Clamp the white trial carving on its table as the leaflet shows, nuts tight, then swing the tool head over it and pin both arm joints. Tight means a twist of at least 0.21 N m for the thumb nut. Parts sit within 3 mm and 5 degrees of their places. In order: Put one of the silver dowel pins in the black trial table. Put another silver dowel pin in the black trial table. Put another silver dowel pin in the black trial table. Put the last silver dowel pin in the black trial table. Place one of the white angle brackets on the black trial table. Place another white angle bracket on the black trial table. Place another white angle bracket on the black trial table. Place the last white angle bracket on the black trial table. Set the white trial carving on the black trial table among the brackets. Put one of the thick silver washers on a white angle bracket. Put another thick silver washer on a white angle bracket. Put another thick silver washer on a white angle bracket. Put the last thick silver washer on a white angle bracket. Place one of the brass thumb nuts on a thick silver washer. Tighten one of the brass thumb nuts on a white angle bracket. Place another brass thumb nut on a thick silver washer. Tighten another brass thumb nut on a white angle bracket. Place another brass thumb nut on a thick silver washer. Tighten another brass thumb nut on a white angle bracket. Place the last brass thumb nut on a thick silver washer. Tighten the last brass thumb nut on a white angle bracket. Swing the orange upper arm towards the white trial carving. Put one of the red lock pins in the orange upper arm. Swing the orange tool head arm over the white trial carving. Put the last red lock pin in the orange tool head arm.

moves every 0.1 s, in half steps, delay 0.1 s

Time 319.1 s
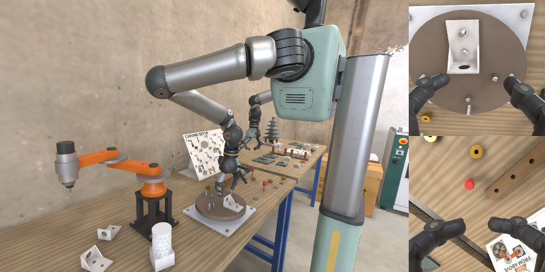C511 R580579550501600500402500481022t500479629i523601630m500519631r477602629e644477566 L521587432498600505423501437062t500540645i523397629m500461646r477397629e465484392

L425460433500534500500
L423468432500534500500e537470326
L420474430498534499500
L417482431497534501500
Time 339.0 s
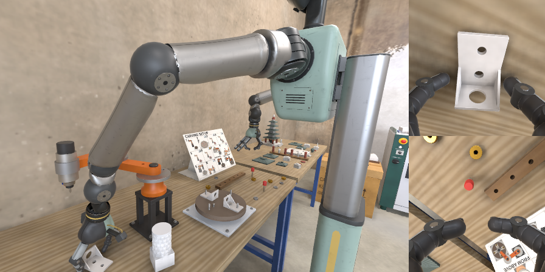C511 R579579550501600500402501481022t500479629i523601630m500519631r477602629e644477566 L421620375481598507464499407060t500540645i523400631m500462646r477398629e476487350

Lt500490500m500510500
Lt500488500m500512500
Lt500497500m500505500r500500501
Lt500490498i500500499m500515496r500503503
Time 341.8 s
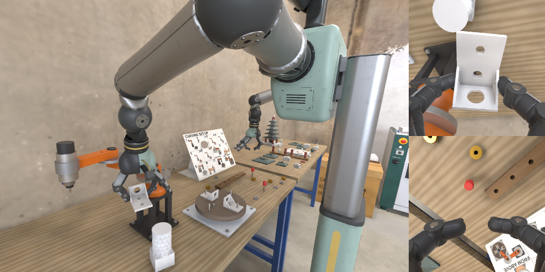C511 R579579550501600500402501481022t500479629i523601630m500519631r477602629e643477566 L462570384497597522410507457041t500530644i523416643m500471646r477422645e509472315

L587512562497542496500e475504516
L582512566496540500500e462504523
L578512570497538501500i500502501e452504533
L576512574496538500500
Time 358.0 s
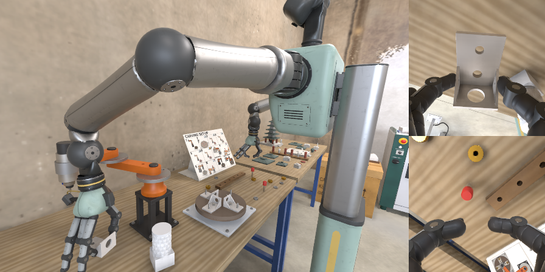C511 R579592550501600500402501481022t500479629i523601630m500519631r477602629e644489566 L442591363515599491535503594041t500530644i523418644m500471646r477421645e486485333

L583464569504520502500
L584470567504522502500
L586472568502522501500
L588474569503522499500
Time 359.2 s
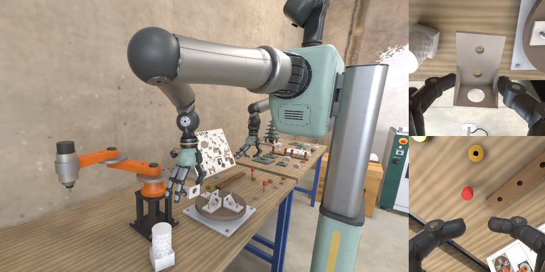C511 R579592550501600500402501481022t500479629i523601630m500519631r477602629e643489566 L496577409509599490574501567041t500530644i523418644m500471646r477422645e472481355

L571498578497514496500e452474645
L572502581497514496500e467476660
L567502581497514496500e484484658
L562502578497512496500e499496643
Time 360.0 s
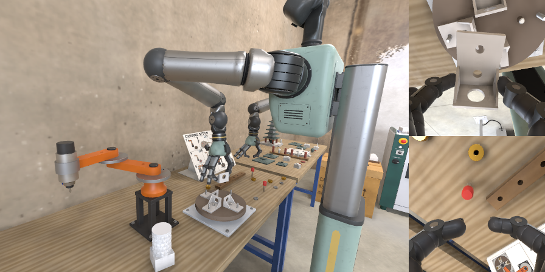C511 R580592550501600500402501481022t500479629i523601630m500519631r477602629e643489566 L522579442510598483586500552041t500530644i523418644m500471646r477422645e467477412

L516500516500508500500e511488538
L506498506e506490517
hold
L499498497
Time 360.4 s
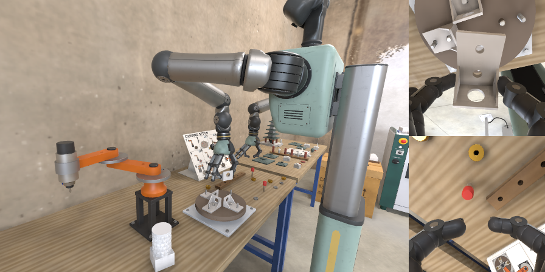C511 R580592550501600500402501481022t500479629i523601630m500519631r477602629e644489566 L525579445509598481588501548041t500530644i523418644m500471646r477422645e469476418

hold
hold
hold
L497500496
hold
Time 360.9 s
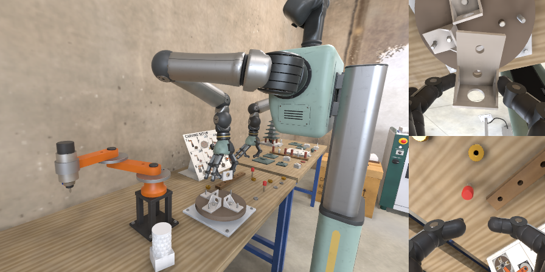C511 R580592550501600500402501481022t500479629i523601630m500519631r477602629e644489566 L525579445510598482588500548041t500530644i523418644m500471646r477422645e469476417

hold
L499498497
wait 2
R501492498e498494499 L502492496e499492497
R499476497e498480499 L502476496e499478497
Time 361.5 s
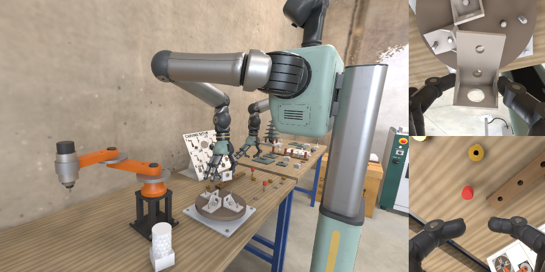C511 R580592550501600500402501481022t500479629i523601630m500519631r477602629e644489566 L525579445510598482588500548041t500530644i523418644m500471646r477422645e468475417

R500460496e497464501 L499460497e499462497
R502454496e499458502 L499452497e499456497
R501452498e500460500 L502452496e499456497
R499460497e497462501 L502460496e500462500
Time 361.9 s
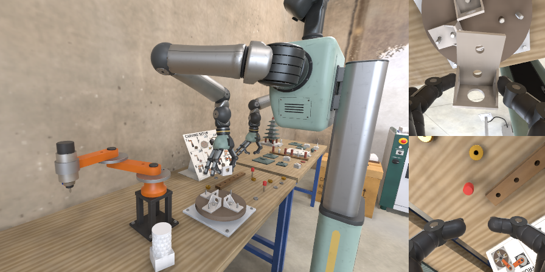C511 R580582550500600500402500481022t500479629i523601630m500519631r477602629e644481566 L525570445510598482588500548041t500530644i523418644m500471646r477422645e468466416

R501476498e495470502 L501476498e499474502
R501492498
hold
hold
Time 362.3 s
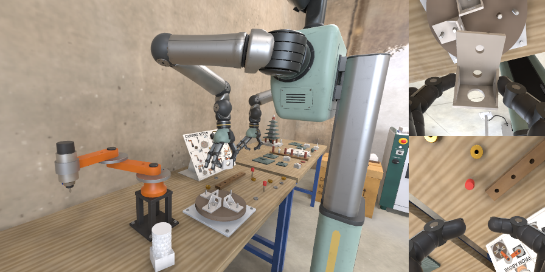C511 R580579550501600500402501481022t500479629i523601630m500519631r477602629e644477566 L525567445510598482588500548041t500530644i523418644m500471646r477422645e468463417

hold
hold
L502482496500502500500
L503466499500506500500
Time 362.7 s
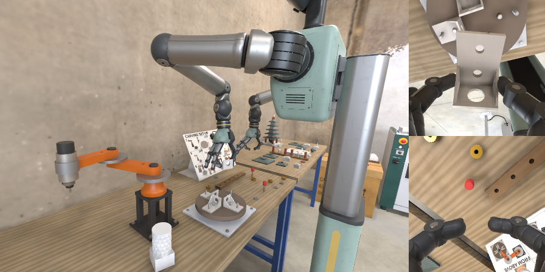C511 R580579550501600500402501481022t500479629i523601630m500519631r477602629e644477566 L525565445509598481588500547041t500530644i523418644m500471646r477422645e468462417

L504456502502518501500e507456508
L504454505502532501500e517436523
L506466510502544501500e522444535
L509484516503552499500e522470539
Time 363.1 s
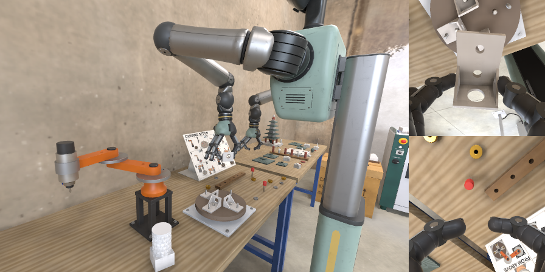C511 R580579550501600500402501481022t500479629i523601630m500519631r477602629e644477566 L525557447505598481596501527041t500530644i523418644m500471646r477422645e472452421

L510494519503554499500e521486541
L508498518503552499500e520492538
L509508516503552499500e521498541
L507520516504554500500
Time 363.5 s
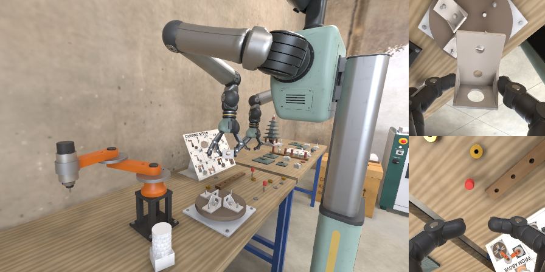C511 R580579550501600500402501481022t500479629i523601630m500519631r477602629e644477566 L527558451498598482599500487041t500530644i523418644m500471646r477422645e476450430

L507542516504554500500
L508566514503552499500
L507584513503544499500
L503594511503536499500
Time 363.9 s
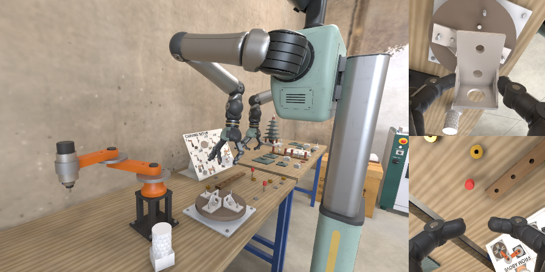C511 R580579550501600500402501481022t500479629i523601630m500519631r477602629e644477566 L529574456492599486586500448041t500530644i523418644m500471646r477422645e480459440

L503594504503528499500e505582516
L504588497503520499500
L505574496503512499500
L504562497502508501500
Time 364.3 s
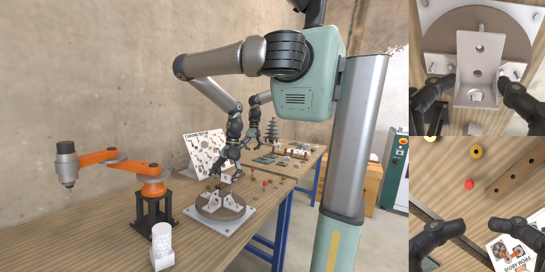C511 R580579550501600500402501481022t500479629i523601630m500519631r477602629e644477566 L529591456491599488578500437041t500530644i523418644m500471646r477422645e482475443

L501544498
L503526499
L502512496
R500498496
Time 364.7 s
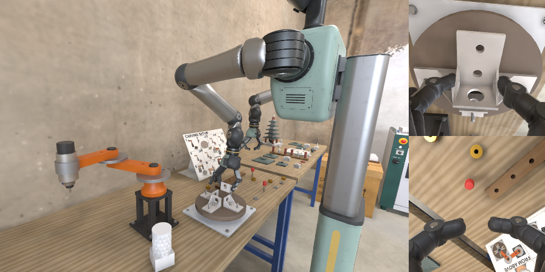C511 R580579550501600500402500481022t500479629i523601630m500519631r477602629e644477566 L529598456490599488577500436041t500530644i523418644m500471646r477422645e484481444

hold
L501496498501500498500
hold
hold
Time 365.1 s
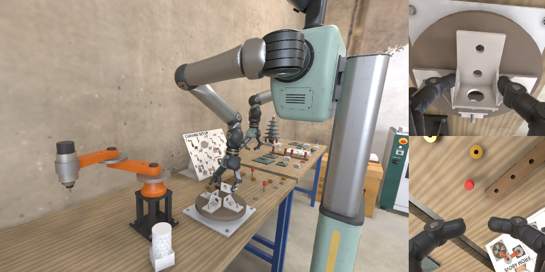C511 R580579550501600500402501481022t500479629i523601630m500519631r477602629e644477566 L530598456491599489577500436041t500530644i523418644m500471646r477422645e483481444

L499498497
L499502497503500499500
L498506499505500498500
L499508497504500497500
L500508496
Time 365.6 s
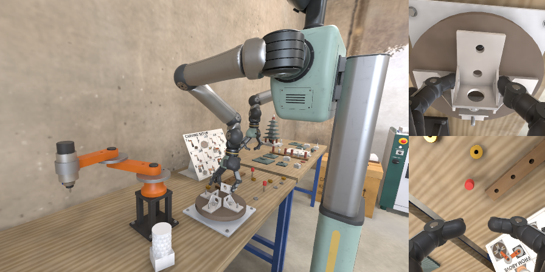C511 R580579550501600500402501481022t500479629i523601630m500519631r477602629e644477566 L529599457492599491577500436041t500530644i523418644m500471646r477422645e482482442

L501508498
L501508498
L501508498
L501510498m500537485
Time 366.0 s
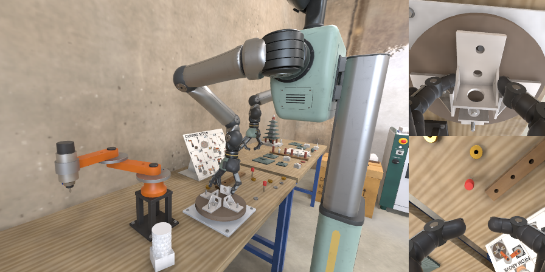C511 R580579550501600500402501481022t500479629i523601630m500519631r477602629e644477566 L529602456492599491577500436041t500530644i523418644m500471646r477422645e482483442

L500510500
L502510501
L502510501
L502512501
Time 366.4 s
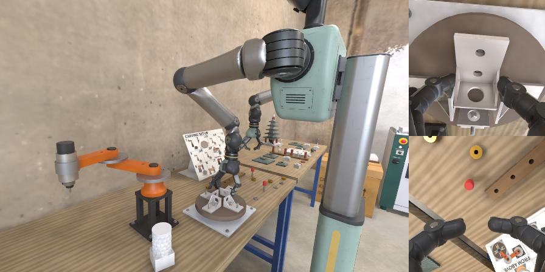C511 R580579550501600500402501481022t500479629i523601630m500519631r477602629e644477566 L529604456492599491577500436041t500530644i523418644m500471646r477422645e483485442

L502512501
L501508498
L501506498
L500506500
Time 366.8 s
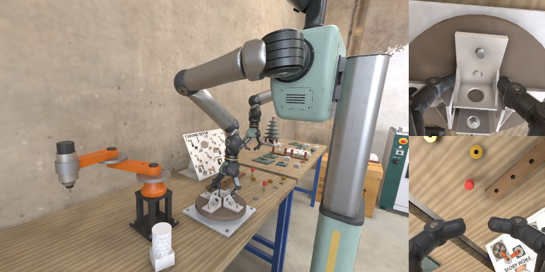C511 R580579550501600500402501481022t500479629i523601630m500519631r477602629e644477566 L529606456492599491577500436041t500530644i523418644m500471646r477422645e483487442

hold
hold
hold
L501502498498498504500
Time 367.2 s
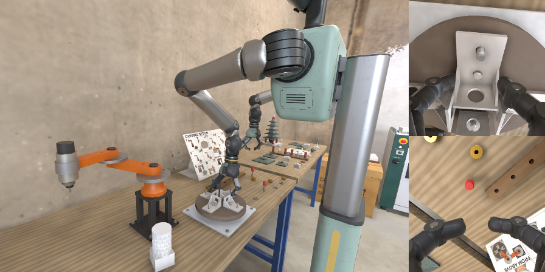C511 R580579550501600500402500481022t500479629i523601630m500519631r477602629e644477566 L529607456492599491577500436041t500530644i523418644m500471646r477422645e483487442

L503502499494498506500
L503502499492498507500
L503504499492498507500
L503504499494500506500
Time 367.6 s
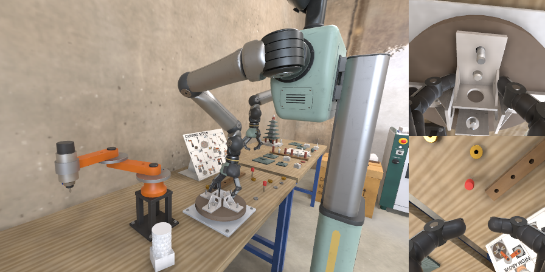C511 R580579550501600500402500481022t500479629i523601630m500519631r477602629e644477566 L529607457486598485578501437041t500530644i523418644m500471646r477422645e488488447

L501504498
L501504498499500502500
hold
L499498497501500498500
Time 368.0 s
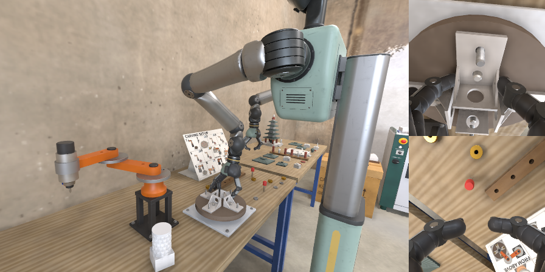C511 R580579550501600500402501481022t500479629i523601630m500519631r477602629e643477566 L530607457485598484577501436041t500530644i523418644m500471646r477422645e489489449

hold
hold
hold
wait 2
L500500496503500499500t500485496m500522494
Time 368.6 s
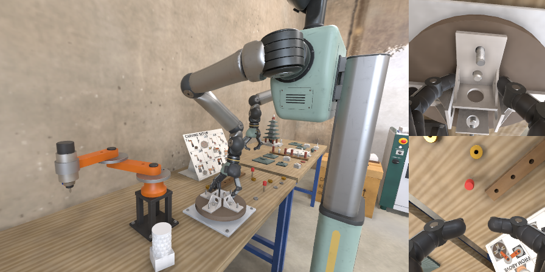C511 R580579550501600500402500481022t500479629i523601630m500519631r477602629e644477566 L529607457486598484577501436041t500530644i523418644m500471646r477422645e489489448

Lt500499500m500502500
Lt500501500m500500501
Lt500501500m500500499
Lt500501500m500500499
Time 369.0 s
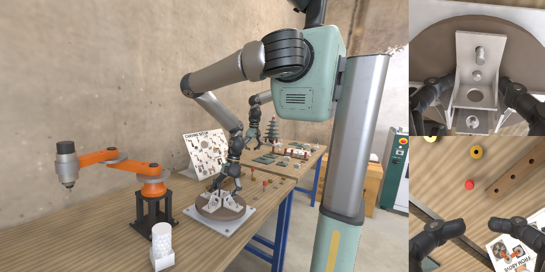C511 R580579550501600500402501481022t500479629i523601630m500519631r477602629e643477566 L529607456486598485577501436047t500533645i523418644m500468646r477422645e488488448

Lt500501500
Lt500504500m500497500
Lt500509500i500490494m500492500r500488493
Lt500512500i500488492m500487500r500483490
Lt500512500i500488492m500488500r500483489
Li500490493r500487491
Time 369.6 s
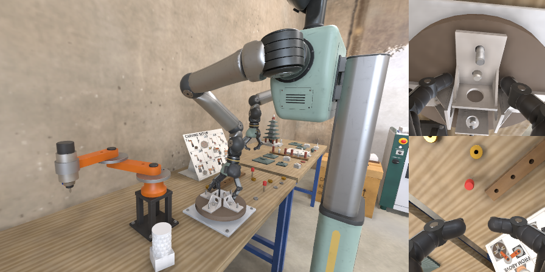C511 R580579550501600500402501481022t500479629i523601630m500519631r477602629e643477566 L529607456486598485577501437063t500540645i523409639m500460646r477411639e488489448

Li500490492m500497500r500491493
hold
Lr500495496
L501492498
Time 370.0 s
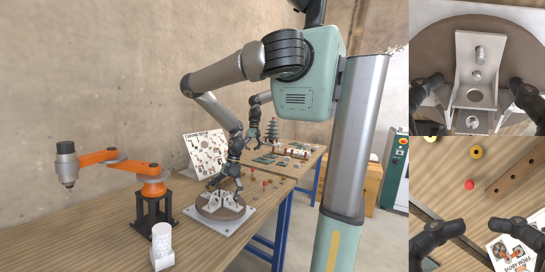C511 R580579550501600500402501481022t500479629i523601630m500519631r477602629e643477566 L529607456486598485577501437074t500546645i523399631m500455646r477400631e488489448

L499478497
L499458497500496500500
L500436496501492498500
L496418491501488498500
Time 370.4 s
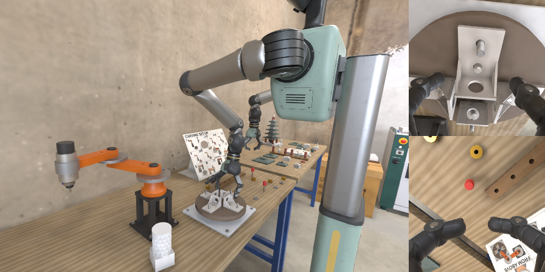C511 R580579550501600500402501481022t500479629i523601630m500519631r477602629e644477566 L529601456487598485578501438074t500547645i523398630m500455646r477398629e486482447

L489406483501482498500
L481402471501476498500
L472408459503472499500
L464420446504468497500
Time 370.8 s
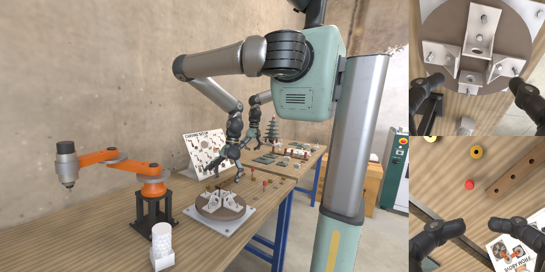C511 R580579550501600500402500481022t500479629i523601630m500519631r477602629e644477566 L525578451490598485588501453074t500547645i523398629m500455646r477398629e477467437

L453430435504462497500
L445442426504460497500
L443456421503458499500
L443466416503456499500e473472346
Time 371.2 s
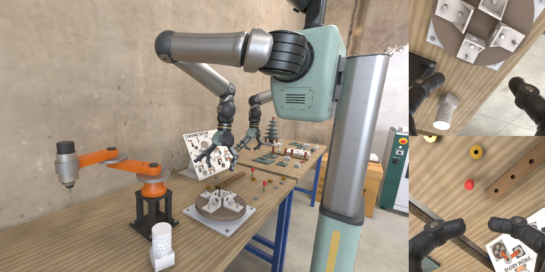C511 R580579550501600500402500481022t500479629i523601630m500519631r477602629e644477566 L516567438496599486597501477074t500547645i523398629m500455646r477398629e467457409

L442474418504456500500e489482338
L441482417504454500500e503492326
L438490413504454500500e522508323
L438496413504454500500
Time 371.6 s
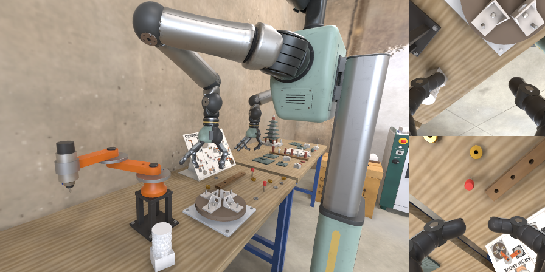C511 R580579550501600500402500481022t500479629i523601630m500519631r477602629e644477566 L503562421501599489599500511074t500547645i523398629m500455646r477398629e467456371

L440500414506454501500
L439502416505454503500
L439506416504454502500
L440514414503454504500
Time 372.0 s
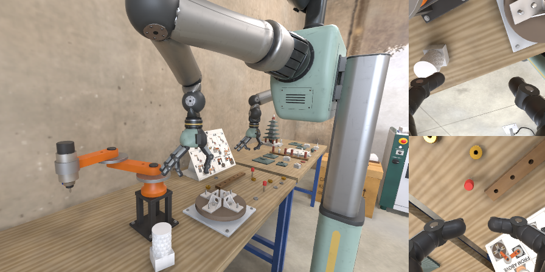C511 R579579550501600500402501481022t500479629i523601630m500519631r477602629e644477566 L489562403503600495590499544074t500547645i523398629m500455646r477398629e483467336

Re496500503 L441522417504454505500e581548415
L443534421504454505500e569526437
L449546424502454505500e547504460
L457558437502460505500
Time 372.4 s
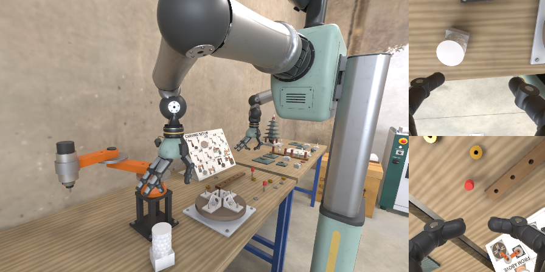C511 R580579550501600500402501481022t500479629i523601630m500519631r477602629e643477566 L475570383502600499566499575074t500547645i523398629m500455646r477398629e499473321

L470572459502468505500
L484574480502476505500
L496566491501486503500
L502550496501494503500
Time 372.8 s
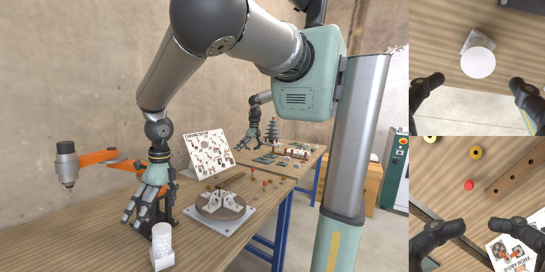C511 R579579550501600500402501481022t500479629i523601630m500519631r477602629e643477566 L470584377500600500551500586074t500547645i523398629m500455646r477398629e498473322

L504534500
L506520501
L504508500500500500500
hold
